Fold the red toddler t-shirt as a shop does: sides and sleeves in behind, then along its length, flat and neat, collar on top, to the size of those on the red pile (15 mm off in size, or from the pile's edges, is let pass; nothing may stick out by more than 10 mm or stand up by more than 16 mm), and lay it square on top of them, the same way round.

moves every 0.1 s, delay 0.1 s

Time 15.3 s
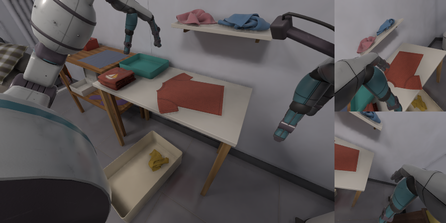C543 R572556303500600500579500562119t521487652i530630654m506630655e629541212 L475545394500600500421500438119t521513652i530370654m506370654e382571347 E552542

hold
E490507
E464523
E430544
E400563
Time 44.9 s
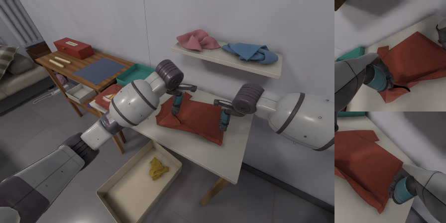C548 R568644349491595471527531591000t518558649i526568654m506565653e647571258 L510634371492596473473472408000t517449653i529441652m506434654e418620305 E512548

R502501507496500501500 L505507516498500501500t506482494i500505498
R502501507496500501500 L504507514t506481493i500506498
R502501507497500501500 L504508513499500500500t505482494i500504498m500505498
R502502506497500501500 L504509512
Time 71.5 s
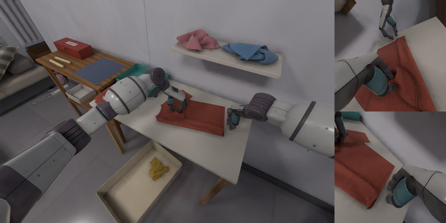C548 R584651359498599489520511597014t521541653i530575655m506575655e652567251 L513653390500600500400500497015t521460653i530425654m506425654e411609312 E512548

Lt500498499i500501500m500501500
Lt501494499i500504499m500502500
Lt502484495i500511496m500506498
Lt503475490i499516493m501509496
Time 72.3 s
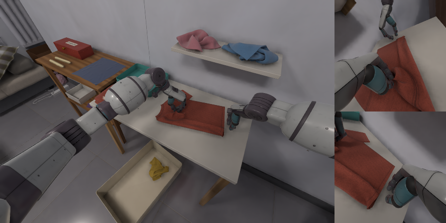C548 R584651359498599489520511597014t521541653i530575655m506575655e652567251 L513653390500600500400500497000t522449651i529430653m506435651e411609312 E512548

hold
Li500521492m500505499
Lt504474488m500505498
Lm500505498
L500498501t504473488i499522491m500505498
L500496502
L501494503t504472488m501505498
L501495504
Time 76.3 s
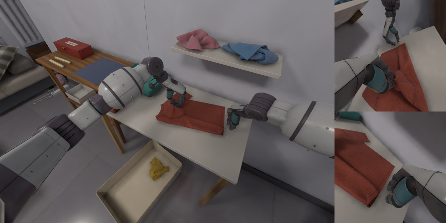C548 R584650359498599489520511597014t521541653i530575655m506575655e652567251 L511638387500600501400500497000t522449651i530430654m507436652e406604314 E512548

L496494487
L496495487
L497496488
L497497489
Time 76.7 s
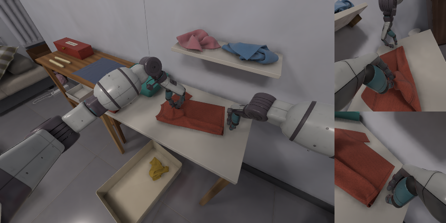C548 R584650359498599489520511597014t521541653i530575655m506575655e652567251 L509635382500600501400500497000t522449651i530430654m507436652e402604312 E512548

L497498490
L497498491
L498498493
hold
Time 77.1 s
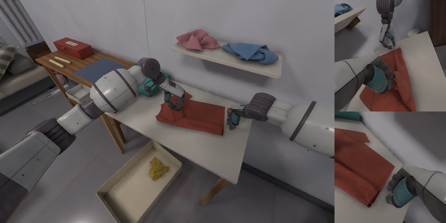C548 R584650359498599489520511597014t521541653i530575655m506575655e652567251 L508634377500600501400500497000t522449651i530430654m507436652e399605310 E512548

hold
hold
hold
hold
L500501502
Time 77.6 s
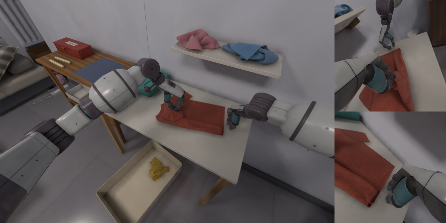C548 R584651359498599489520511597014t521541653i530575655m506575655e652567251 L508634377500600500400500497000t522449651i530430654m507436652e398605310 E512548

L501503505
L503505507
L504506508
L504507510
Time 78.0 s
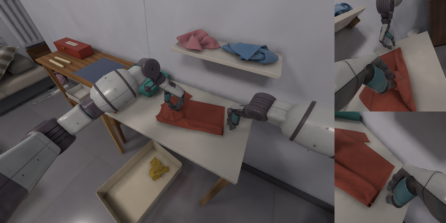C548 R584650359498599489520511597014t521541653i530575655m506575655e652567251 L508635378500600500400500497000t522449651i530430654m507436652e399605310 E512548

L503508511
L503509511
L503510511
L504511510
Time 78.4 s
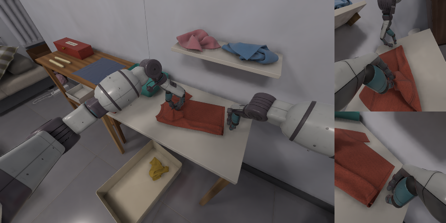C548 R584650359498599489520511597014t521541653i530575655m506575655e652567251 L509639383500600500400500497000t522449651i530430654m507436652e403605312 E512548

L504512510
L503512510
L502512509
L502512507
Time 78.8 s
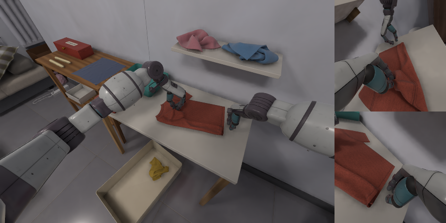C548 R584650359498599489520511597014t521541653i530575655m506575655e652567251 L511643387500600500400500498000t522449651i530430654m507436652e406606313 E512548

L502512506
L502512506
L501511504
L501509503
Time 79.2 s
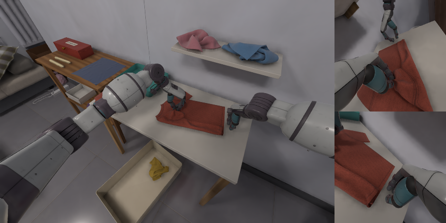C548 R584650359498599489520511597014t521541653i530575655m506575655e652567251 L512648390500600500400500497000t522449651i530430654m507436652e409607313 E512548

L501507502
L501504501
hold
hold
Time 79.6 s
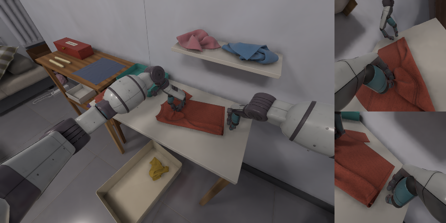C548 R584650359498599489520511597014t521541653i530575655m506575655e652567251 L512652391500600500400500497000t522449651i530430654m507436652e410608313 E512548

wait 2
Lt503477490i499518492m500503498
Lt501494497i499507497m499496501
Lt500508501i500497499m499490502
Lt500511502i500495500m499489503
Lt500512502i500494501m500492502
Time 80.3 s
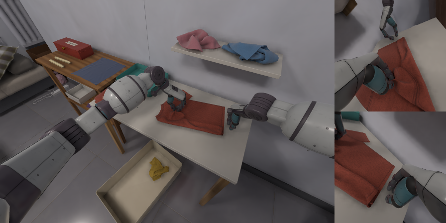C548 R584650359498599489520511597014t521541653i530575655m506575655e652567251 L512652391500600500400500497002t522452652i530430653m506430653e410608313 E512548

Lt500506501
L500500503t500501500i500499500m500499500
L500501507
L501501510
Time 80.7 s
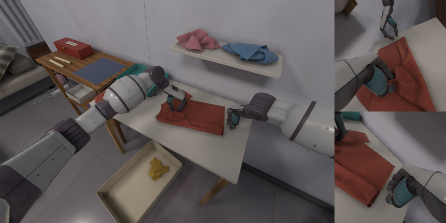C548 R584650359498599489520511597014t521541653i530575655m506575655e652567251 L512652392500600500400500497015t522460653i530425654m506424655e411608313 E512548

L501501511
L501501513500499500500
L501500515
L503498517500497500500
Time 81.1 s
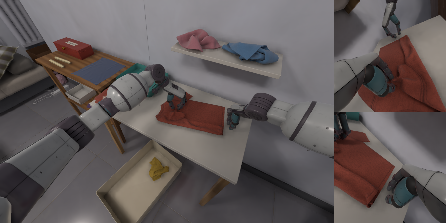C548 R584650359498599489520511597014t521541653i530575655m506575655e652567251 L512652396500600500400500497015t522460653i530425654m506424655e414607315 E512548

L504496517500495500500
L503496515500494500500e505493506
L503494514501493500500
L503493512501491500500
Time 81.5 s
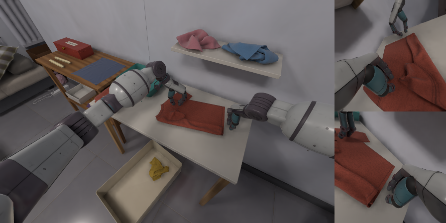C548 R584651359498599489520511597014t521541653i530575655m506575655e652567251 L514651403500600499401500490015t522460653i530425654m506424655e418605318 E512548

L503494510501490500500
L504494509501491500500
L504493508500491500500
L503493507500491500500
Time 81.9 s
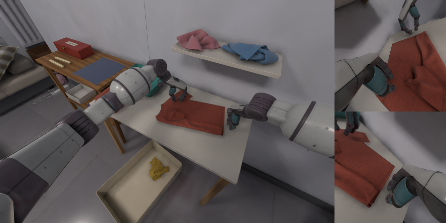C548 R584651359498599489520511597014t521541653i530575655m506575655e652567251 L515648408500600500403500477015t522460653i530425654m506424655e418603319 E512548

L502493505500492500500
L502494504501493500500
L502494503501493500500
L501495502500494500500
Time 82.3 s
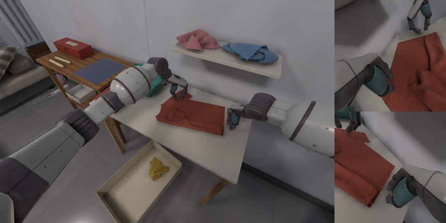C548 R584651359498599489520511597014t521541653i530575655m506575655e652567251 L516645410500600500406500465015t522460653i530425654m506424655e419603319 E512548

L501495501500496500500
L501497501500497500500
hold
hold
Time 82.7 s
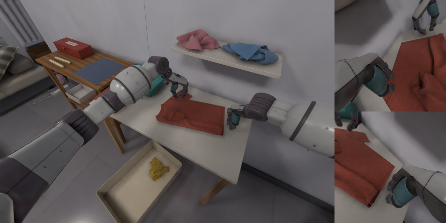C548 R584651359498599489520511597014t521541653i530575655m506575655e652567251 L517644410500600500408500460015t522460653i530425654m506424655e418603319 E512548

L499500497500499500500m500501500
L498499494500497500500t500496500i500503500m500505500
L498499493500495500500i500504500
R500500500 L498498492500494500500t500496500i500504500
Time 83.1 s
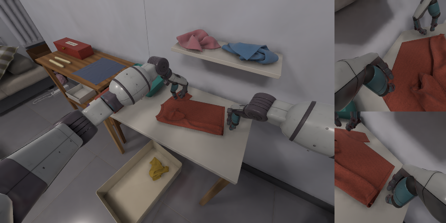C548 R584651359498599489520511597014t521541653i530575655m506575655e652567251 L516643409500600500410500457011t522458653i530426654m506427655e417604318 E512548

L497498491500494500500t500498499i500501499m500501499
L497498491500494500500t501491497i500505498m500504498
L498499490500493500500t500499500i500501500m500501500
L498499489500492500500t500496499i500502500m500501500
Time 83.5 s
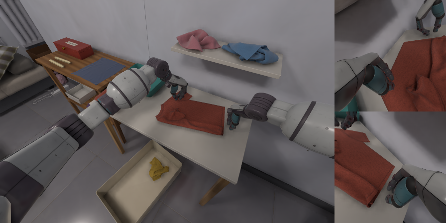C548 R585651359498599489520511597014t521541653i530575655m506575655e652567251 L515643405500600500414500449000t522451651i530431653m506431653e413606316 E512548

L497498488500491500500t501490497i499506498m500503499
L496498488500491500500t501483494i499511496m500506497
L497499488500490500500t499506502i500497501m500498501
L497499489500490500500t500505502i500498501m500497502e492504493
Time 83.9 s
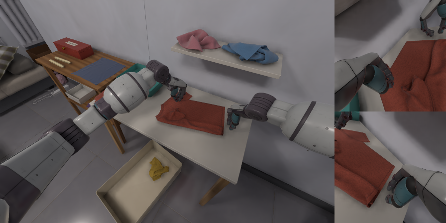C548 R585651359498599489520511597014t521541653i530575655m506575655e652567251 L514642400500600500421500438000t522446650i529432653m506435652e410608312 E512548

L497500488500490500500t500507502i501498501m500495502e492503494
L497500488500490500500e493505493
L497500488500490500500
L497500488500490500500
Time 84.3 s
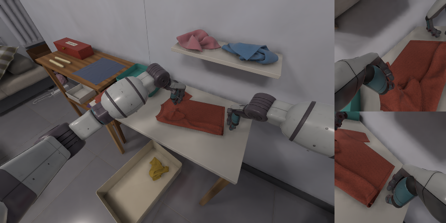C548 R585651359498599489520511597014t521541653i530575655m506575655e652567251 L513642395501600500432501427003t521453653i530430654m506430654e406610309 E512548

L497501487499489501500
L498501487500489501500
L498501488500490500500
L497502488500490500500
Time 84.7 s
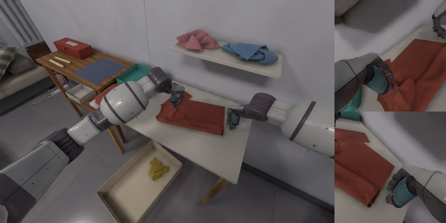C548 R585651359498599489520511597014t521541653i530575655m506575655e652567251 L511642390500600500444500417004t521454653i530430654m506430654e405614306 E512548

L497502490500490500500
L498503491500490501500
L499503494500490501500
L500504496500491500500
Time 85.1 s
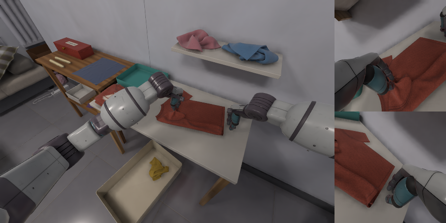C548 R585651359498599489520511597014t521541653i530575655m506575655e652567251 L510643386500600500457500410004t521454653i530430654m506430654e405617302 E512548

L500508499500492500500
L500511501500492501500
L502513503500493501500
L503515504500495500500
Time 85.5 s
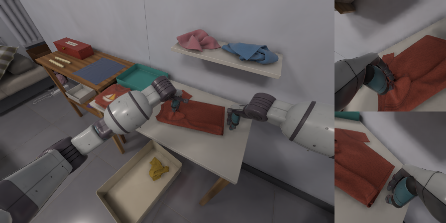C548 R585651359498599489520511597014t521541653i530575655m506575655e652567251 L510646386500600500468500405004t521454653i530430654m506430654e407620301 E512548

L503514505500497500500
L502511505
L502508505
L503506505t500499500m500501500
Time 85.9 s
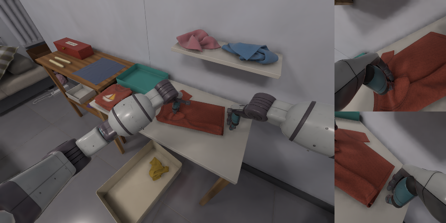C548 R585651359498599489520511597014t521541653i530575655m506575655e652567251 L511652388500600500472500404004t521454653i530430654m506430654e410622300 E512548

L502504503t500495499i499503499m500502499
Lt501493498i499504499
Lm500502499
Lt500497499
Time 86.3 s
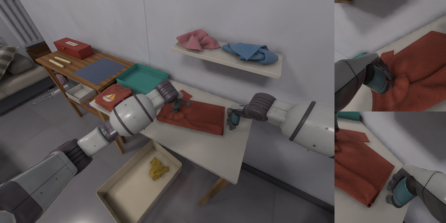C548 R584651359498599489520511597014t521541653i530575655m506575655e652567251 L512653389500600500472500404000t522449652i529432654m506431653e411623300 E512548

Lt500499500
Li500501499
L500502500t500501501m500499501
Li500499501
L500502500t500502501
hold
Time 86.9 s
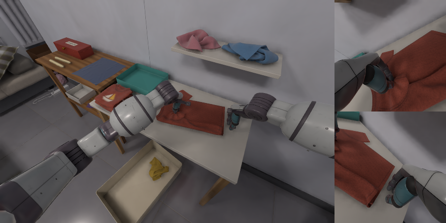C548 R585651359498599489520511597014t521541653i530575655m506575655e652567251 L512653389500600500472500404000t521450652i529432653m506431654e411623300 E512548

Lm500501500
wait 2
L500501500
L500502500
hold
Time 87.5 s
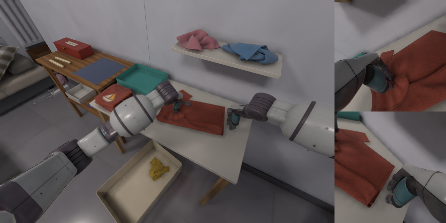C548 R585651359498599489520511597014t521541653i530575655m506575655e652567251 L512654389500600500472500404000t521451653i529432654m506432654e411623299 E512548

Lt500501500
hold
hold
L500502500
L500503500
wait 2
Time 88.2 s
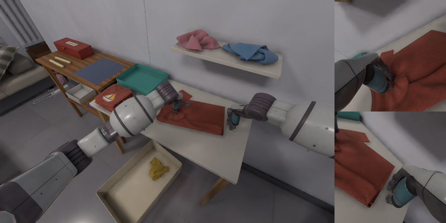C548 R585651359498599489520511597014t521541653i530575655m506575655e652567251 L512654389500600500472500404000t521452653i529432654m506432654e411623299 E512548

L500498500
L500493500e499495504
L500488501e499494506
L500486501e500494506
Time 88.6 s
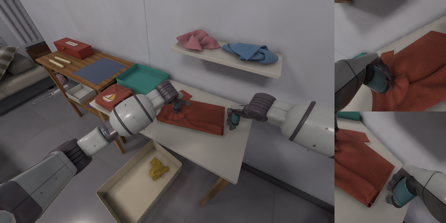C548 R585651359498599489520511597014t521541653i530575655m506575655e652567251 L512653389500600500471500404000t521452653i529432654m506432654e411622300 E512548

L501487502
L501488504t500502500i500498500m500498500
L501494503
hold
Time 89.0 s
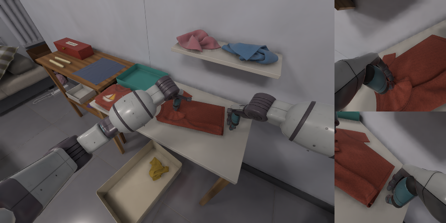C548 R585651359498599489520511597014t521541653i530575655m506575655e652567251 L512647390500600500472500404001t521453653i529431654m506431654e411620302 E512548

L500500500
hold
L501499501t500503500i500497500m500497500
L503497508t500506500i500494500m500494500
L505494515t500509500i500491500m500491500
